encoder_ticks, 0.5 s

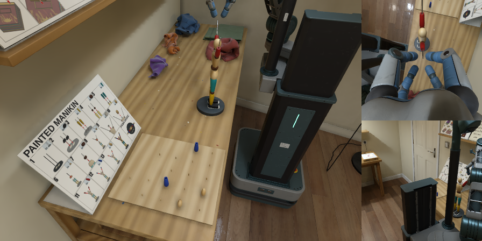R joints -60 -71 25 40 57 113 23, -149 432 423, -37 -8 -92, 50 82 -27, 33, tips 0 -26 157, 26 0 157, 0 26 158, -26 0 158. Torso joints 591. Base. Camera -1165 309 758, 70 20 -68, 27 -96 0
1360,1235,2333,2501,2692,3338,2310,33,0,-26,157,26,0,157,0,26,158,-26,0,158,591,0,0,2048

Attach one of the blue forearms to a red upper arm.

1332,1200,2212,2654,2544,3279,2497,33,0,-26,157,26,0,157,0,26,157,-26,0,157,591,0,0,2048
